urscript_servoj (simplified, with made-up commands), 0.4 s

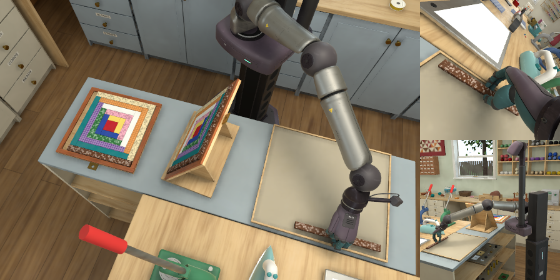R joints -72 80 -20 28 -8 45 50, 412 698 913, 0 0 -100, 88 48 0, 17, tips 15 33 124, 23 66 125, 6 66 125, -9 41 57, -21 41 52. Torso joints 745. Base. Camera 819 525 1894, -33 -31 -89, -70 72 1
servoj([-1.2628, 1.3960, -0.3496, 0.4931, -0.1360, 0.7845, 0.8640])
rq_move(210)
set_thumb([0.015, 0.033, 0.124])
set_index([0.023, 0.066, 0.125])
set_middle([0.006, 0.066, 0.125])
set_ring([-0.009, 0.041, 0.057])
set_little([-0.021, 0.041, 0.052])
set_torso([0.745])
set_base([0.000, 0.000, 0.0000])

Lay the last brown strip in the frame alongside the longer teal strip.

servoj([-1.2627, 1.3261, -0.3403, 0.5056, -0.1329, 0.8352, 0.8312])
rq_move(248)
set_thumb([0.016, 0.044, 0.121])
set_index([0.023, 0.061, 0.124])
set_middle([0.006, 0.061, 0.124])
set_ring([-0.010, 0.042, 0.056])
